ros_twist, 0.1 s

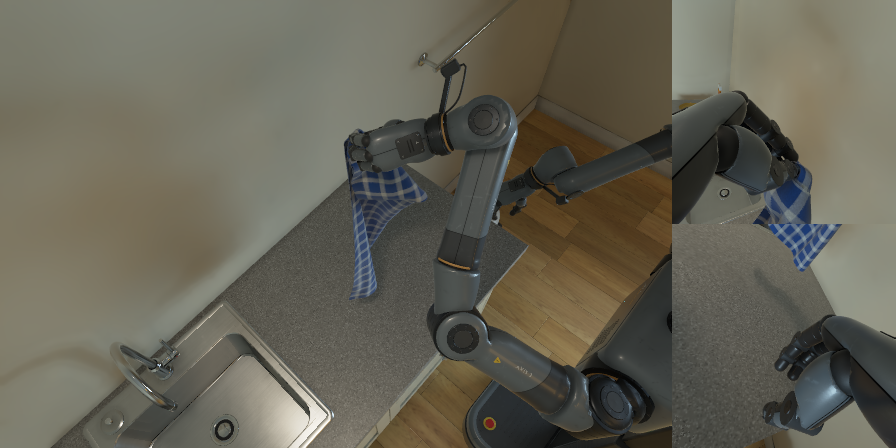R 491 -193 1079, -1 0 -100, 67 74 -1, 36, tips 17 20 124, 26 73 125, 6 73 125, -15 73 121. L 641 206 1653, 79 -3 -61, -15 -98 -15, 0, tips 16 -39 123, 24 -52 125, 6 -51 125, -13 -47 121. Camera 250 567 2276, 42 -30 -86, -71 -70 -11

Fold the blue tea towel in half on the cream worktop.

right_twist: {linear: {x: 0.013, y: 0.019, z: 0.009}, angular: {x: 0.01, y: -0.04, z: 0.14}}
right_gripper: {position: 0.036}
right_thumb: {thumb_x: 0.000, thumb_y: 0.000, thumb_z: 0.000}
right_index: {index_x: 0.000, index_y: 0.000, index_z: 0.000}
right_middle: {middle_x: 0.000, middle_y: 0.000, middle_z: 0.000}
right_ring: {ring_x: 0.000, ring_y: 0.000, ring_z: 0.000}
left_twist: {linear: {x: 0.012, y: -0.023, z: 0.078}, angular: {x: -0.25, y: -0.11, z: 0.26}}
left_gripper: {position: 0.000}
left_thumb: {thumb_x: 0.000, thumb_y: 0.000, thumb_z: 0.000}
left_index: {index_x: 0.000, index_y: 0.000, index_z: 0.000}
left_middle: {middle_x: 0.000, middle_y: 0.000, middle_z: 0.000}
left_ring: {ring_x: 0.000, ring_y: 0.000, ring_z: 0.000}
